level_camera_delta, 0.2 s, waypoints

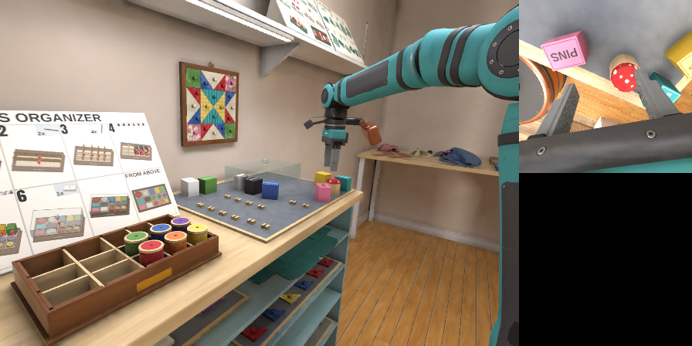R 246 172 905, 0 100 -1, -4 1 100, 67. Camera 1136, 1 22 97, 100 -4 0

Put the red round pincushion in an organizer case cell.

R522522527500500499500
